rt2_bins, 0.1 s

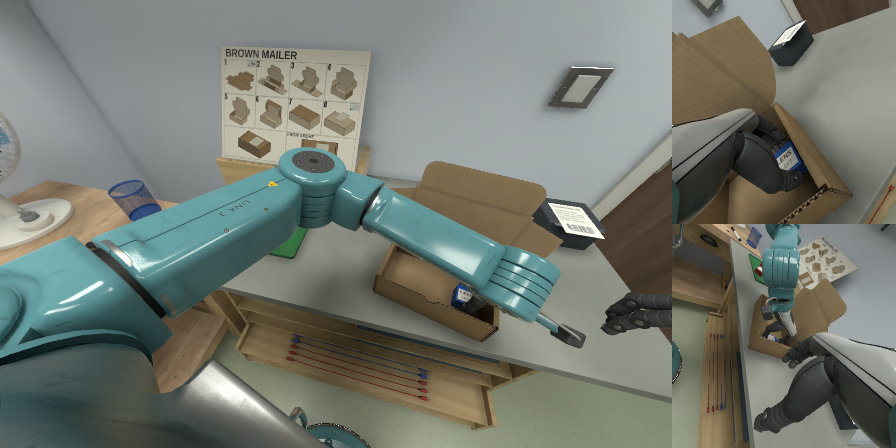R 410 -270 1033, 1 0 -100, 50 86 0, 85, tips 15 -3 124, 21 97 125, 4 97 125. L 480 -88 907, 0 1 -100, -100 1 0, 35, tips 15 -20 125, 21 -71 126, 4 -71 125. Base. Head 29 44. Camera 152 40 1335, 63 35 -70, 48 -88 0

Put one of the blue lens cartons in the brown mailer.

0 128 128 128 128 128 128 31 128 128 128 128 128 128 128 128 128 128 128 128 128 128 128 157 128 130 128 128 127 128 128 127 128 128 128 128 128 128
